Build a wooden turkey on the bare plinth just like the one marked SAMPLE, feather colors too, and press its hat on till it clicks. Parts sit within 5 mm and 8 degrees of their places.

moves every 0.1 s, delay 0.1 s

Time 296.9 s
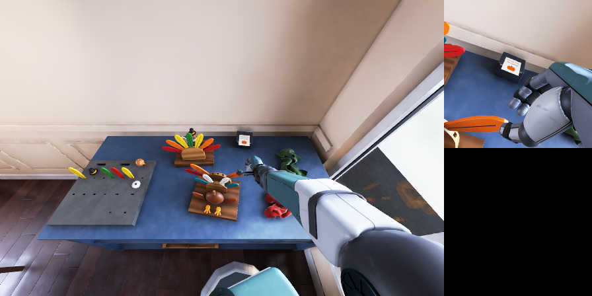C550 R529654347471594517533494594023t515528624i522566625m504566625e541544248 E570550

hold
hold
Rt500496501i499506502m500496498
Rt500484502i498519503m501484486
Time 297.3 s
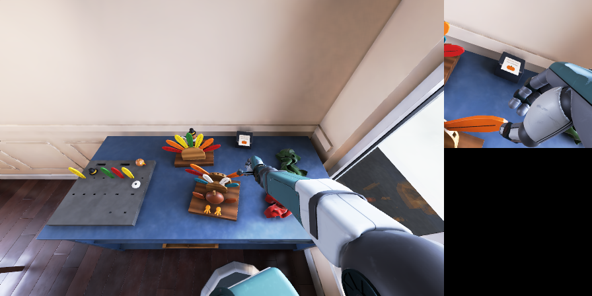C550 R529654347471594516533494594024t515527625i521567626m504565625e541544248 E570550

Rt500472501i496528501m502477467
Rt500468499i495532497m502483456
Rt500475497i495522495m501493468
Rt500485497i497512497
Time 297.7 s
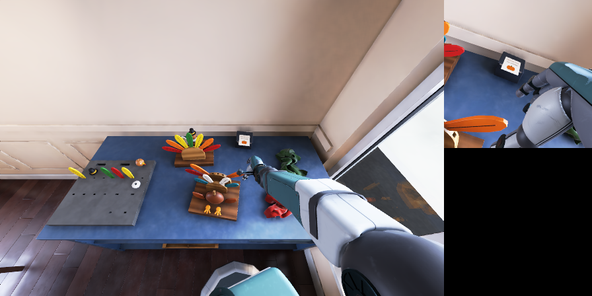C550 R529654347471594516533494594063t515494625i516602625m506542581e541544248 E570550

Rm500500495
Ri500503499m500501496
hold
R498499500t500505501i500491502
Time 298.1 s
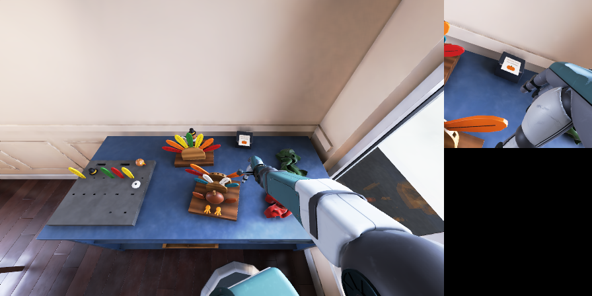C550 R529654347471594516533494594071t515488623i515606624m506543575e541544248 E570550

R489496503499497499500t500511501i500488502
R477492505498494498500t500514501i500488501
R467495507498491498500t500512498i500489494
R464499507498491498500t500511492i500489489
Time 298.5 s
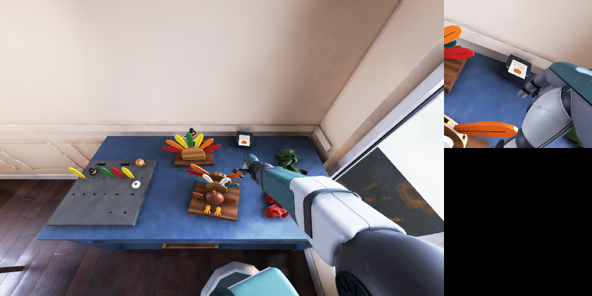C550 R521652349472595512525495597050t515502624i515590625m506544575e538545249 E570550

R475501504499494499500t500512485i500490485
Rt500511494i500497502m500500499
Rt500500498i500499497
R500499500500500500500t500500496i500499497
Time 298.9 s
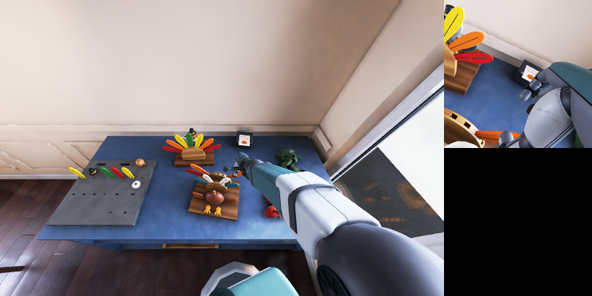C550 R515652350473596510520496598033t515515615i515582618m506544574e536546250 E570550

R499500500t500506495i501492495m500500499
Rt500500495i500500496m500500501
Rt500502501i501497499m500500499 B500500499
Rt500497498i500503497m500500501 B502500491
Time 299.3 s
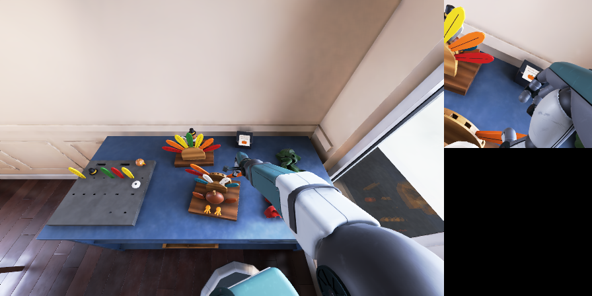C550 R514652350473596510520496598030t515515610i516578611m506544574e536546250 E570550

Rt500501500i500499500m500500499 B506500476
R502500500t500498499i499503500m500500501 B511500458
R503500500t500499499i500501500 B515499444
R502500500 B517499436
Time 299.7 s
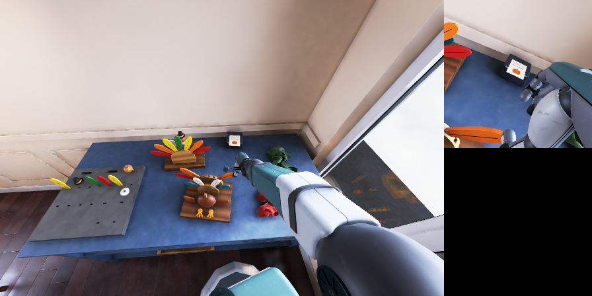C550 R515652350473596510520496598032t515514610i515579611m506543574e536546250 E570550

B517499433
B516499435
B515499443
B512499455
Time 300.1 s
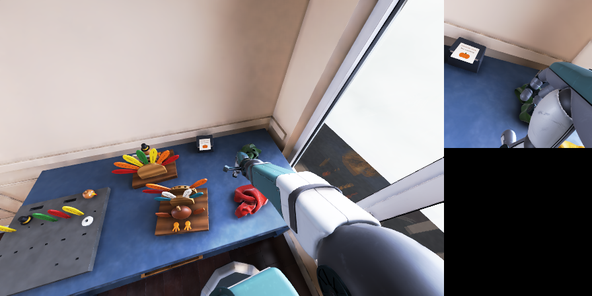C550 R515653350473596510520496598032t515514609i516579610m506544574e536546250 E570550

B508500470
hold
R498499499 B496500499
B489500501
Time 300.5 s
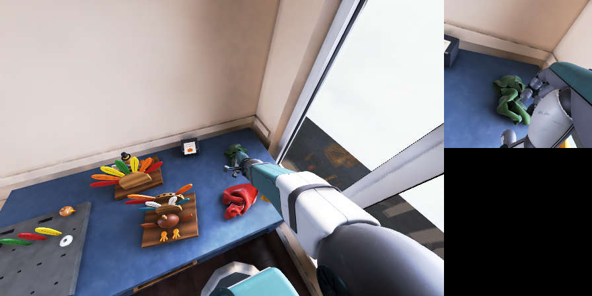C550 R514652349473596509520496598032t515514609i516579610m506544574e535546250 E570550

B481500500
R500500500 B473500501
B466500501
B459500501
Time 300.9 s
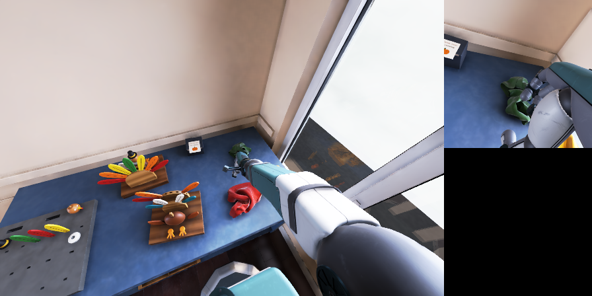C550 R514652350473596509520496598032t516514609i516579610m506544574e536546250 E570550

B452500501
B447500501
B442500501
B437500501
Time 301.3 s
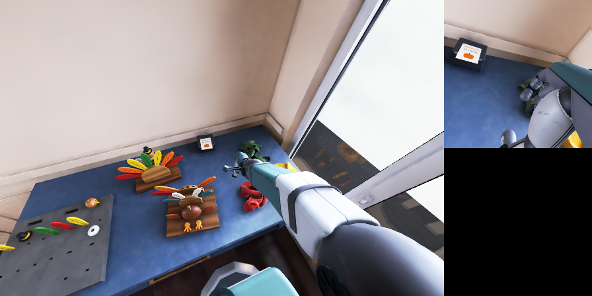C550 R514652350473596510520496598032t516514609i516579610m506544574e536546250 E570550

B434500501
B431500501
B429500501
B428500501
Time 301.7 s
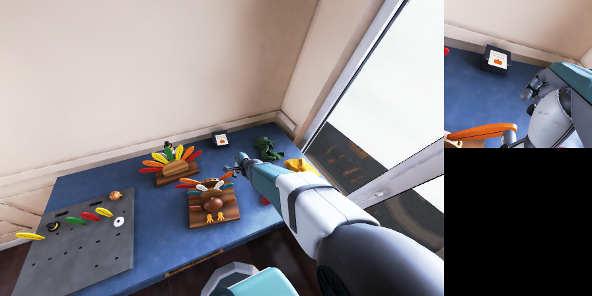C550 R514652350473596510520496598032t516514609i516579610m506544574e536546250 E570550

B428500502
B429500502
B431500501
B434500501
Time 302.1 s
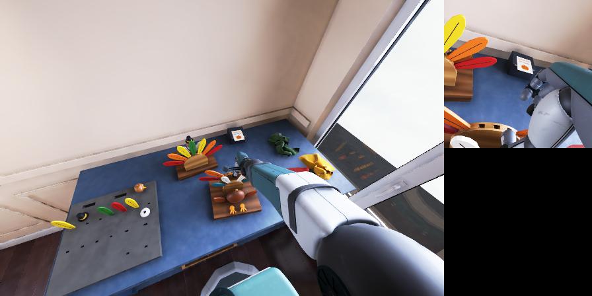C550 R515652350473596510520496598032t516514609i516579610m506544574e536546250 E570550

B437500501
B441500501
B446500501
B452500501
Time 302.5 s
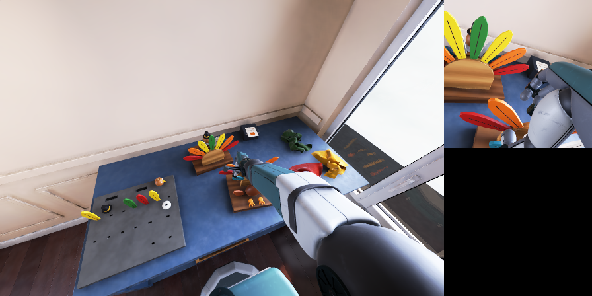C550 R515652350473596510520496598032t516514609i516579610m506544574e536546250 E570550

B458500501
B465500501
B472500501
B480500500
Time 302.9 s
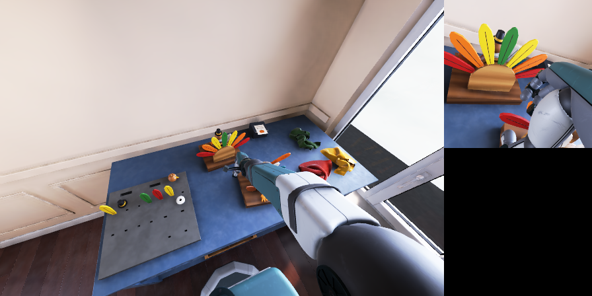C550 R515652350473596510520496598032t516514609i516579610m506544574e536546250 E570550

B488500500
B496500501
B501500511
B503500527
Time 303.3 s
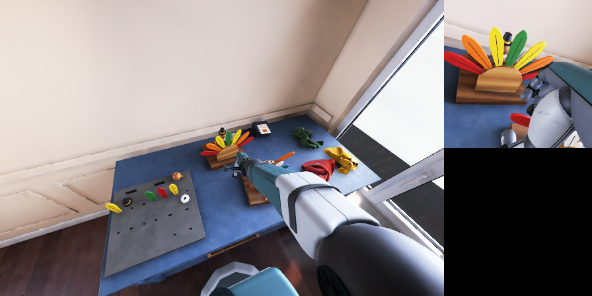C550 R515652350473596510520496598032t515514609i516579610m506544574e536546250 E570550

R498500500 B505500543
B506500556
R500500500 B507500564
B507500566
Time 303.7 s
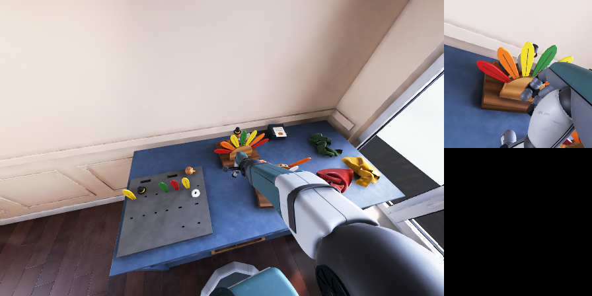C550 R514652350473596509520496598032t516514609i516579610m506544574e536546250 E570550

B506500561
B505500551
B504500537
B502500519
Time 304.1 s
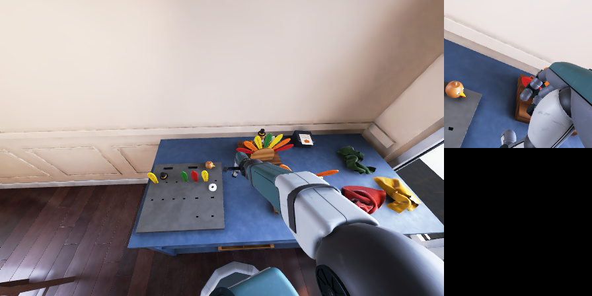C550 R514652350473596509520496598032t516514609i516579610m506544574e536546250 E570550

R501499499
R501499499
hold
hold
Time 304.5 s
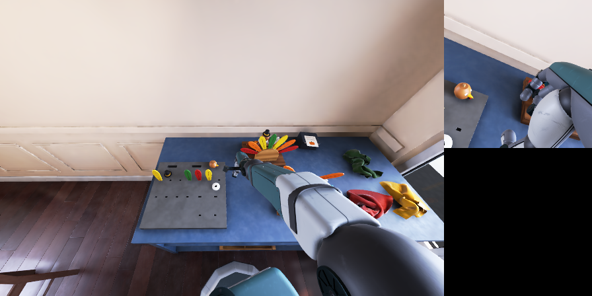C550 R515652350473596510520496598032t516514609i516579610m506544574e536546250 E570550

hold
R490516500500497499500
R480532500499495499500
R474540501499494498500
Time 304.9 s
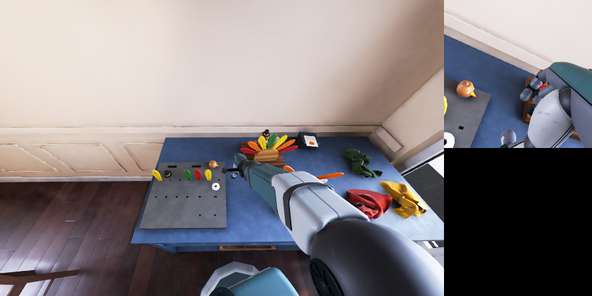C550 R510659350473596508516497599032t515514609i516579610m506544574e534549254 E570550

R473540501499493498500
R472541499499492498500
R471542500499493498500
R472543501498493498500
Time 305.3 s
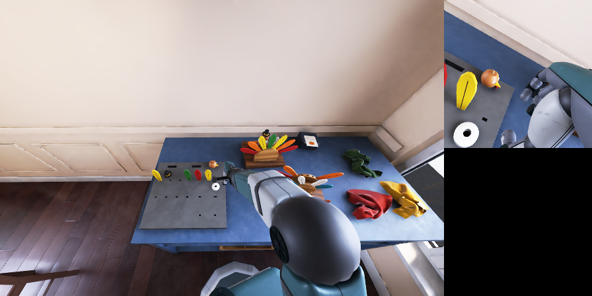C550 R499677350476597503505498600032t515514609i516579610m506544574e527560264 E570550

R474542501499493498500
R479539500500495499500
R486534500500497499500
R493520500
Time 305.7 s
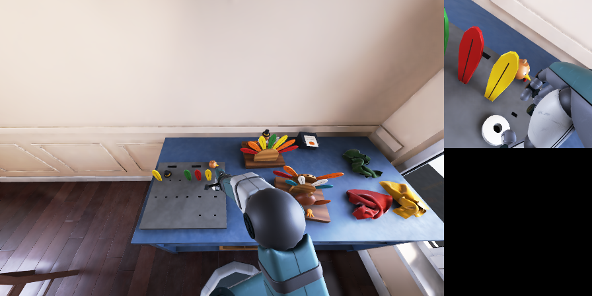C550 R490694350479598500497500600032t515514609i516579610m506544574e521572272 E570550

R498507499500499500500
R500500499
hold
hold
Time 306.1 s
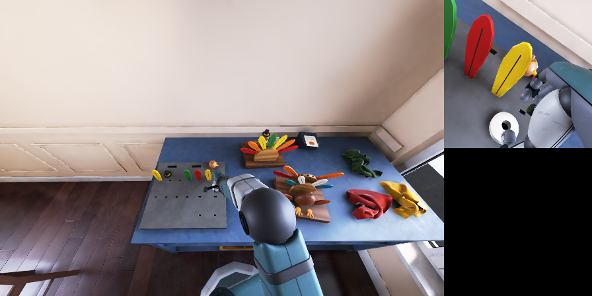C550 R490696350479598499497500600032t515514609i516579610m506544574e521573273 E570550

hold
R501512499
R501523498
R501526499
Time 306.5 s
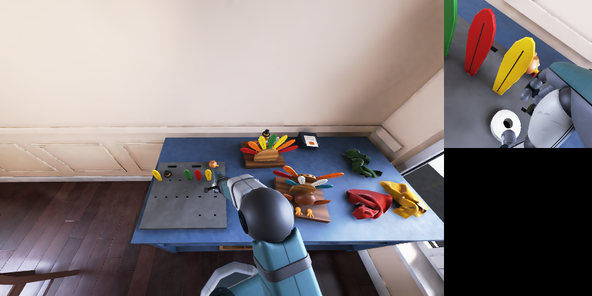C550 R490701350479598499497500600032t515514609i516579610m506544574e520577275 E570550

R500521499
R500512499
hold
hold
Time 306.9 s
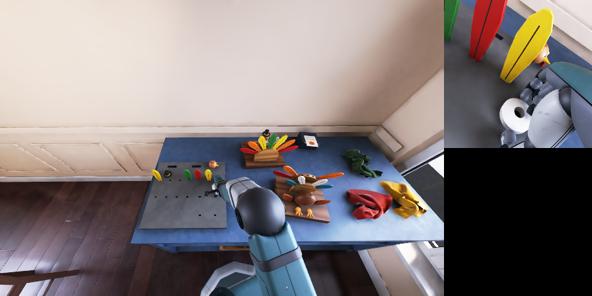C550 R490707349479598499497500600032t515514609i516579610m506544574e519581277 E570550

hold
Rt501505497i501496497
hold
Ri500496498
Rt500505500i500495500
Rt500504500i500495500
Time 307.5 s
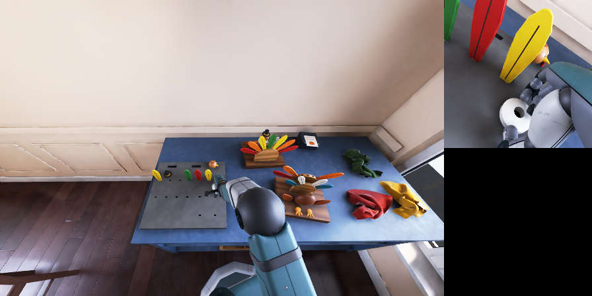C550 R490707349479598499497500600025t517519606i516575607m506544574e519581277 E570550

Ri500495500
Rt500500499i500498499
Rt500502499i501496498m500500498
Rt500505499i501494498m500500497
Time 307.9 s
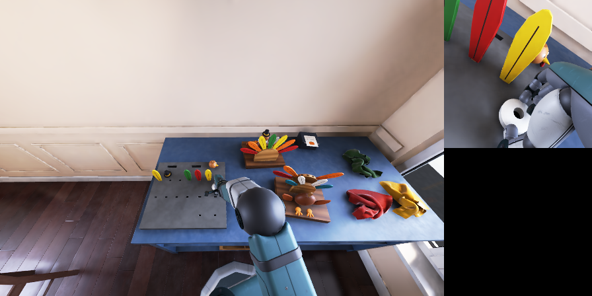C550 R490707349479598499497500600024t516520607i516573608m506544574e519581277 E570550

Rt500505499i501495498m500500497
Rt500506498i501494498m500500497
Rt500507498m500500497
Ri501493498m500500497
hold
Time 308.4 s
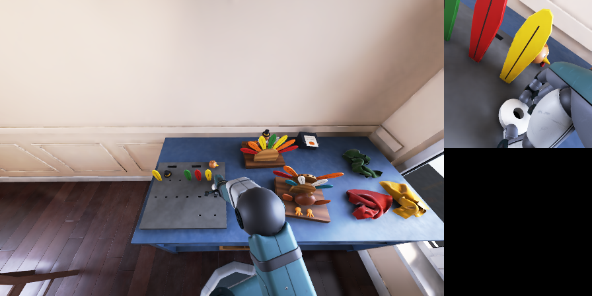C550 R490707349479598499497500600023t517520607i517573608m506544569e519581277 E570550

Rm500500497
R500498500
R500495500t500506498m500500497
R502490499
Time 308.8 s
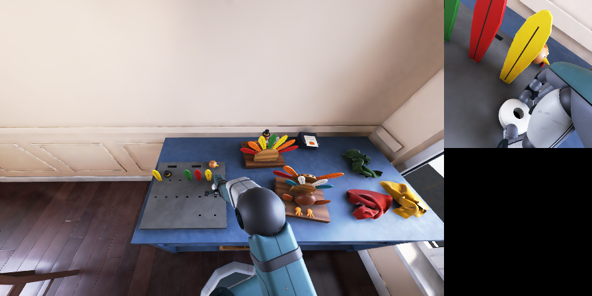C550 R490706349479598499497500600023t517520607i517573608m506544566e519580276 E570550

R504485499500501500500m500500497
R512478496500502500500
R525470491500504500500
R536466487500506500500m500501499
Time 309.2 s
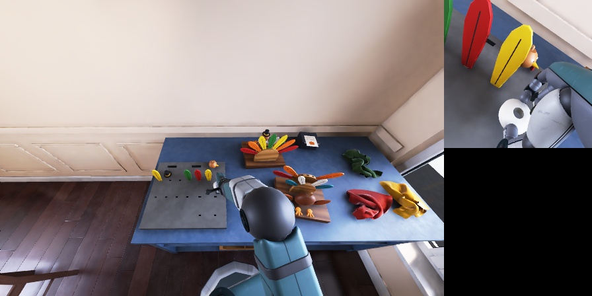C550 R496696347479598500500500600023t517520607i517573608m506544563e523572272 E570550

R543468484500507500500
R546471484499508500500
R546473484499509500500
R546474484499509500500
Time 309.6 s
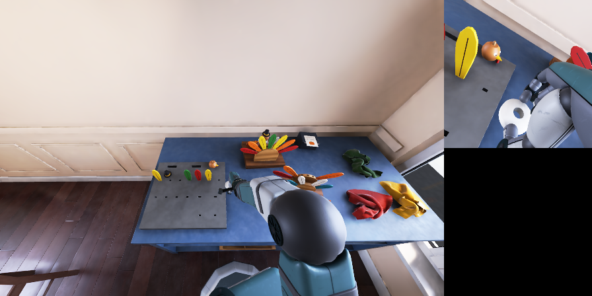C550 R514683341478598503512500599024t517520607i517573608m506545563e533558264 E570550

R545474484500509500500
R545475485500509500500
R547475486499509499500
R549475486499510499500
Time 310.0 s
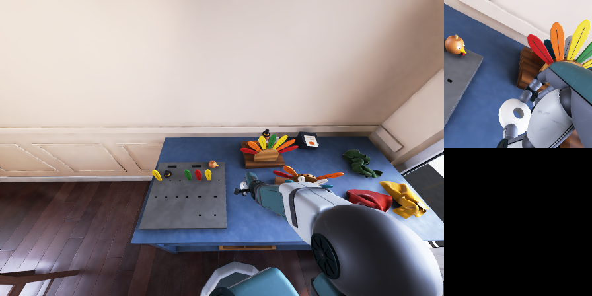C550 R533672334479598506525500597024t517520607i517573608m506545563e541548254 E570550

R550475485499510499500
R549474485499510499500
R546473485500510500500
R535478488500508500500
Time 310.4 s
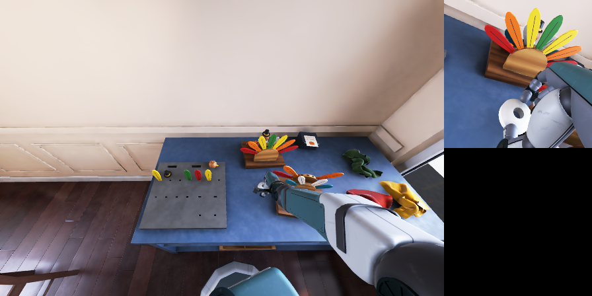C550 R552661328480598509540500592024t517520607i517573608m506545563e548541242 E570550

R518490493
hold
R502500500
hold
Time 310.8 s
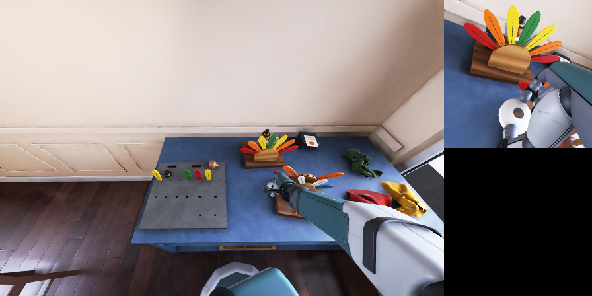C550 R557659326481598509543500590024t517520607i517573608m506545563e549540239 E570550

R511500500500502500500
R529501501500506500500
R542502501500509500500
R547501500500510500500
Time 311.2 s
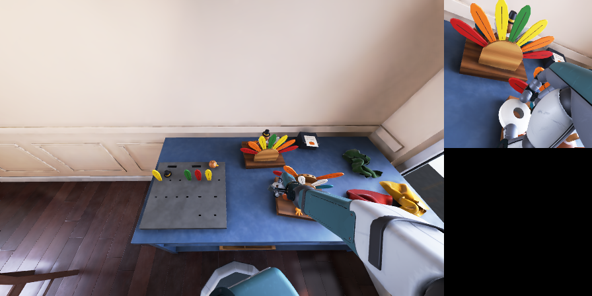C550 R567659327481598511550500587024t517520607i517573608m506545563e552540240 E570550

R549501499501511500500
R551502499501511499500
R551503498500510499500
R551502498500510499500
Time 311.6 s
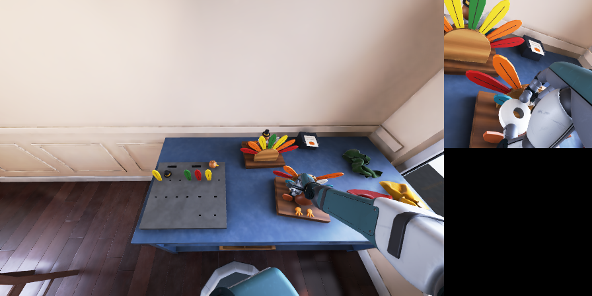C550 R587660327483598514562500578024t517520607i517573608m506545563e559543242 E570550

R551503498500509499500
R550507498500509499500
R542513499501507499500
R527519499501505499500
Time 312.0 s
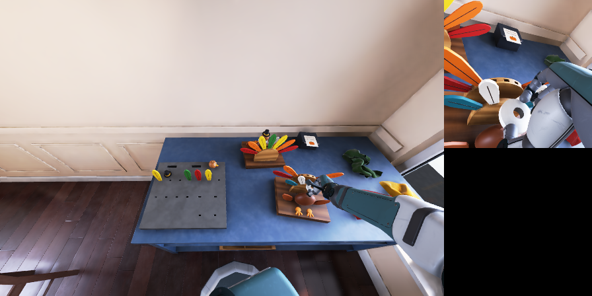C550 R607663327485598516572499570024t517520606i517573608m506545563e567547245 E570550

R513517498
R505509498
hold
hold
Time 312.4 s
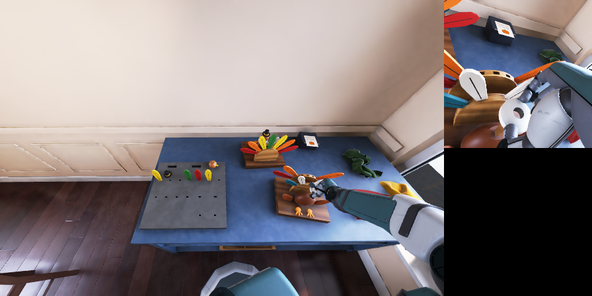C550 R610668327486598517573499568024t517520606i517573608m506545563e570550248 E570550

hold
R498509499
R496516498500500501500
R497513499
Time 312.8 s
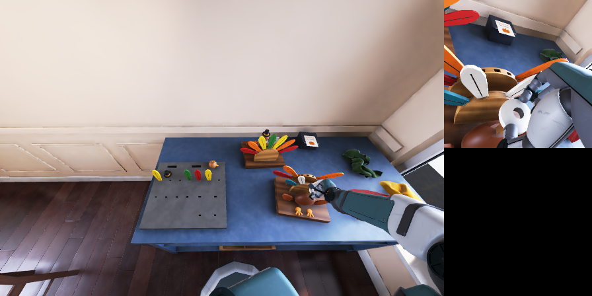C550 R609671327486598517573499568024t517520606i517573608m506545563e571551250 E570550

hold
hold
hold
R500501500
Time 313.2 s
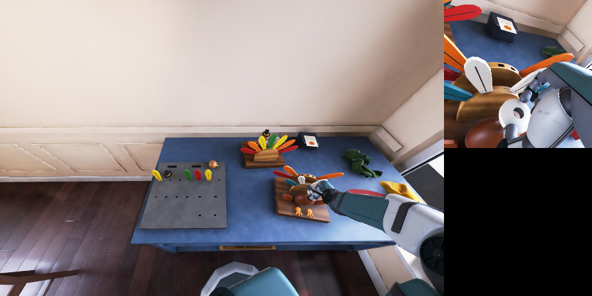C550 R609672327486598517573499568024t517520606i517573608m506545563e571552250 E570550

R501503500
R501504501
R501504501
R500505500
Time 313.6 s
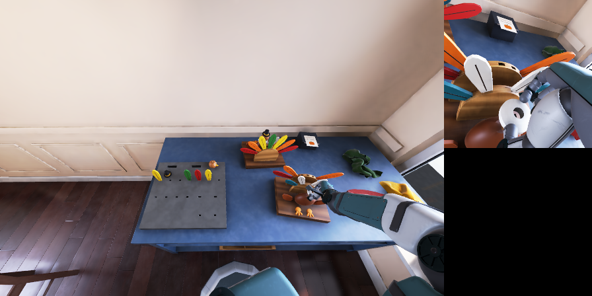C550 R609674327486598517573499568024t517520606i517573608m506545563e572553251 E570550

R500505499
hold
hold
hold
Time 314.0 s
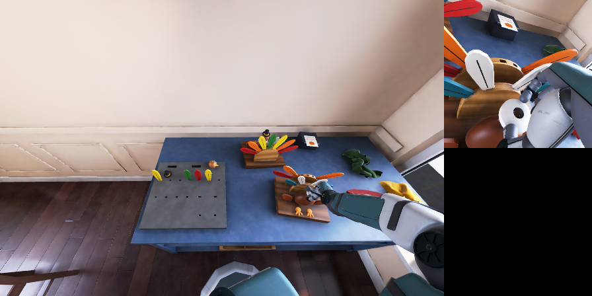C550 R609675327486598517573499568024t517520606i517573608m506545563e572553252 E570550

R500504500501500500500
R499509500501501500500
R500511500
R500512500
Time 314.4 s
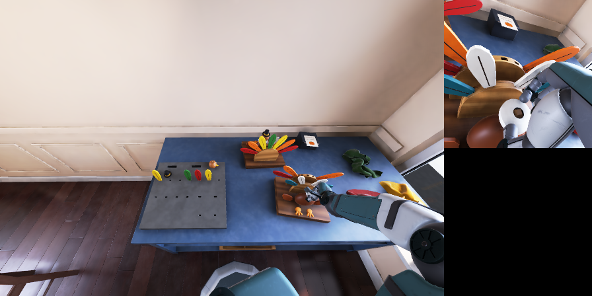C550 R609679327486597518574499568024t517520606i517573608m506545563e573555253 E570550

R500512500
R500510500
R500506500
Rt498506498
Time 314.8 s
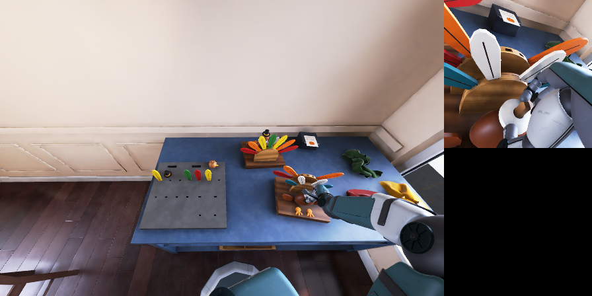C550 R609683327486597518574499568024t517520606i517573608m506545563e574558256 E570550

hold
hold
Rt500503499i501496499
Rt501500500i500499500
Rt500498500i500502500
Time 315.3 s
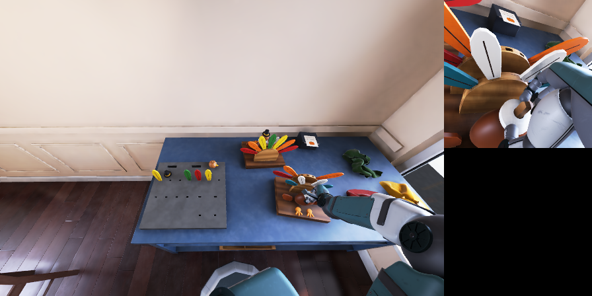C550 R609682327486597518574499568024t516520606i517573608m506545563e574558256 E570550

Rt498496501i499504500
Rt499493502i499507502m500499503
Rt500495502m500499506
Rt500497501
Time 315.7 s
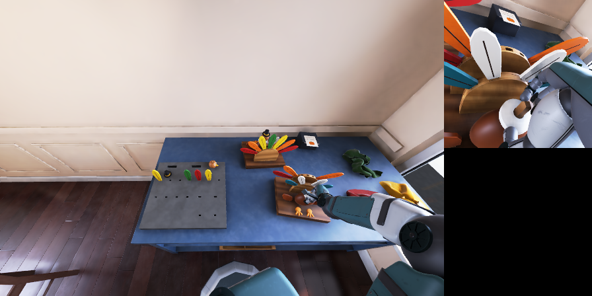C550 R609683327486597518574499568031t515515608i516578609m506544564e574558256 E570550

Rm500500506
R500494500m500500506
R499483500
R499470500m500500503
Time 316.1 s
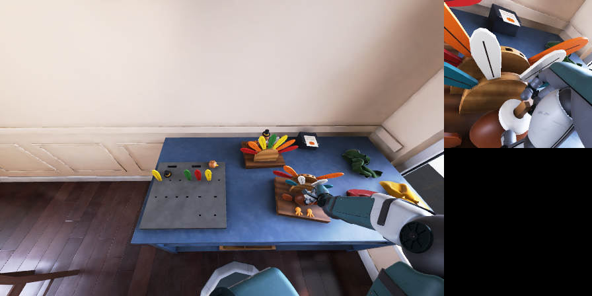C550 R609679327486597518574498568033t515514608i516580610m506543573e573555254 E570550

R499460499500500500500
R499453498
R499448498
R499458499
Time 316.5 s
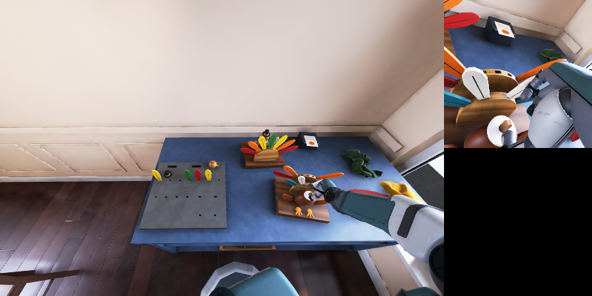C550 R609663326486597518574498568033t515514608i516580610m506543574e567545243 E570550

R499480500
R500496501
hold
hold
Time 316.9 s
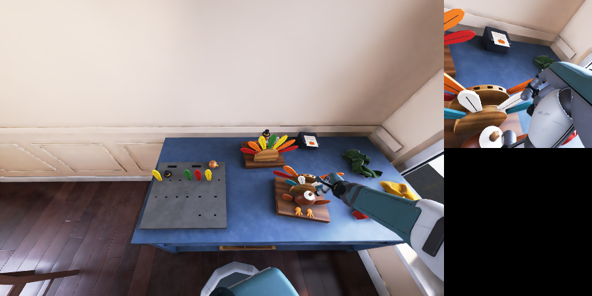C550 R609655326486597518574498568033t515514608i516580610m506543574e565543240 E570550

hold
hold
Rt501499504i500503505m500500505
Rt503492511i501511512m499503520
Rt500484515i503520514m498523542
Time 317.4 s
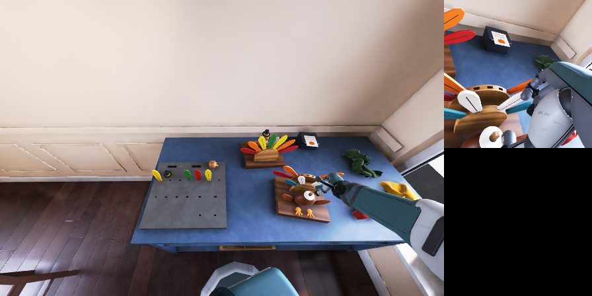C550 R609655326486597518574498568035t516513611i516582613m506543577e565543240 E570550

Rt499478510i504518509m498555544
Rt499483504i505513502m499553530
Rt500490500m500537510
Rt499496500m500519501
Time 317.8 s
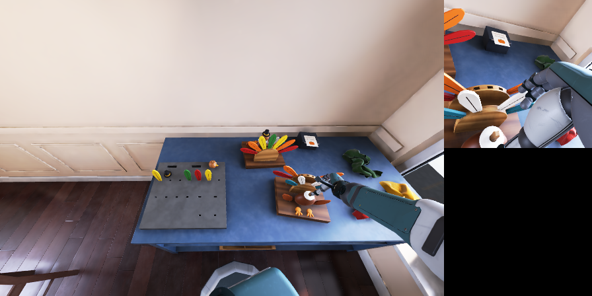C550 R609655326486597518574498568094t516490623i520604624m504594626e565543240 E570550

Rm500509499
hold
R498499500t500508501i500494501m500497499
R486496505500497500500t500516501i500484501m500488500
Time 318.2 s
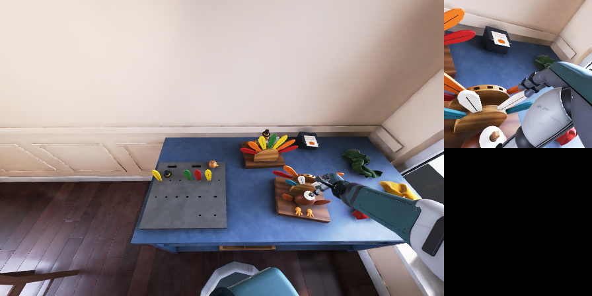C550 R608655326486597518574498568096t515490623i521604624m504605625e565543240 E570550

R470493510501494500500t500515501i500485501m500488500
R457493513501491500500t500512500i500488500m500487500
R450495514501490500500t500512500i500488500m500488500
R447500514501490500500t500514500i500488500m500488500
